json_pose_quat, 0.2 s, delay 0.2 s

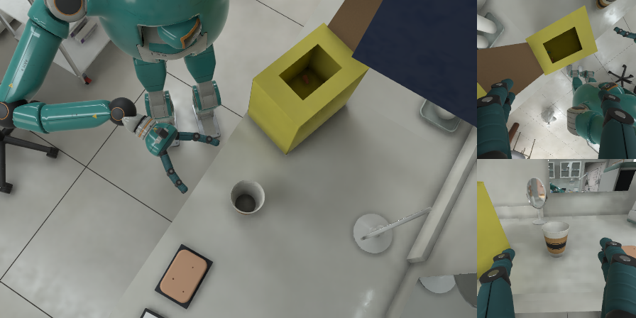R 504 -2 132, 70 69 -21, 71 -71 2, 126, tips 0 -75 146, 12 74 147, -12 74 147. L 275 343 485, 0 0 -100, 0 -100 0, 126, tips 0 75 145, 12 -74 147, -12 -74 147. Camera 833 -18 1277, -27 10 -96, 22 97 4
{"right": {"position": [0.504, -0.002, 0.132], "rotation": [0.231, -0.717, -0.305, -0.583], "gripper": 0.126, "thumb": [0.000, -0.075, 0.146], "index": [0.012, 0.074, 0.147], "middle": [-0.012, 0.074, 0.147]}, "left": {"position": [0.275, 0.343, 0.485], "rotation": [0.002, -1.000, 0.000, -0.002], "gripper": 0.126, "thumb": [0.000, 0.075, 0.145], "index": [0.012, -0.074, 0.147], "middle": [-0.012, -0.074, 0.147]}}

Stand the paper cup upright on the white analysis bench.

{"done": true}
